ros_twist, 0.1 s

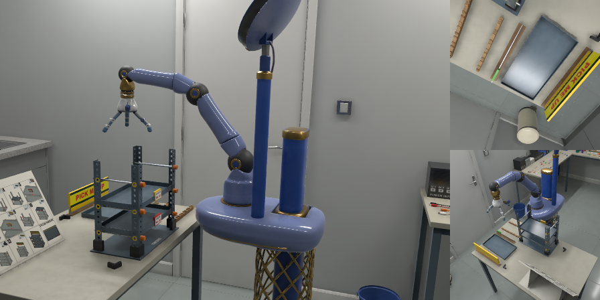R 584 19 385, 0 0 -100, 100 3 0, 142, tips 0 -108 128, 96 55 129, -96 55 129. Base. Camera -496 1843 738, 32 -93 -20, -94 -33 3

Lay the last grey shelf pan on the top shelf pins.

twist: {linear: {x: 0.049, y: -0.015, z: -0.090}, angular: {x: 0.00, y: 0.00, z: 0.00}}
gripper: {position: 0.142}
thumb: {thumb_x: 0.000, thumb_y: 0.056, thumb_z: 0.039}
index: {index_x: -0.050, index_y: -0.029, index_z: 0.030}
middle: {middle_x: 0.051, middle_y: -0.031, middle_z: 0.031}
cmd_vel: {linear: {x: 0.000, y: 0.000}, angular: {z: 0.00}}
